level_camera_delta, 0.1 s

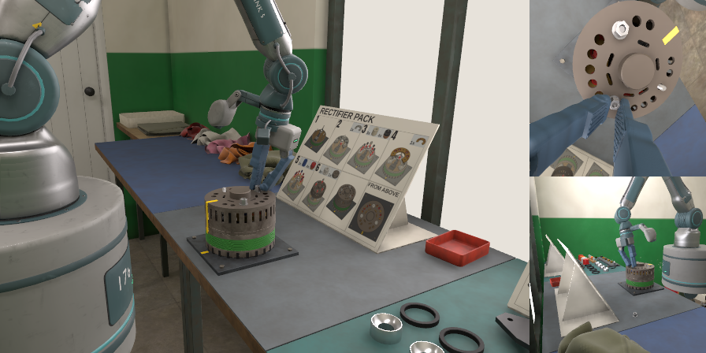R -15 266 881, -22 97 13, -84 -26 48, 12. Camera 399, 0 27 96, 100 0 0

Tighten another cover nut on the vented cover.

R501501499500518500497
